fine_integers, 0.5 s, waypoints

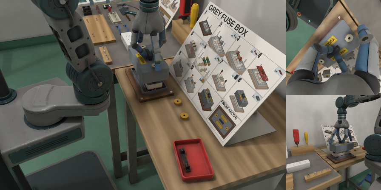R 436 -45 136, 0 0 -100, 98 -19 0, 8, tips 0 -13 156, 98 0 155, 0 14 156, -99 0 156. Base. Camera 29 -737 633, 37 66 -65, 87 -49 0
43602,-4527,13552,-24222,-19996,39,818,0,-1317,15592,9805,0,15522,0,1401,15616,-9871,0,15580,0,0,0

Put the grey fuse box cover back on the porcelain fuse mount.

43660,-4546,12258,-24210,-20037,-5,0,0,-15,14883,9768,0,15540,0,-696,14379,-9862,0,15586,24,-2,4
